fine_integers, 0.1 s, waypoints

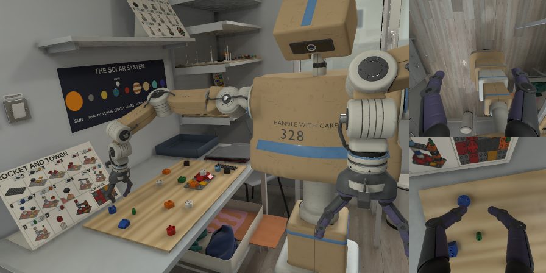R 184 -758 68, -7 -33 -94, -98 20 1, 39, tips 0 -28 146, 0 28 146. L 391 120 233, 0 0 -100, 0 -100 0, 126, tips 0 75 146, 0 -74 147. Base. Camera 911 104 591, -83 -48 -27, -47 87 -10
18358,-75775,6849,18120,-22052,3074,3893,0,-2798,14564,0,2755,14632,39112,11987,23348,-31399,2,22,12610,0,7457,14601,0,-7408,14653,0,0,0

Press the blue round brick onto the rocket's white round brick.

21073,-77923,6666,18668,-21333,3575,3907,0,-2767,14561,0,2770,14629,39108,11980,23334,-31410,0,17,12610,0,7458,14601,0,-7408,14653,69,4,0
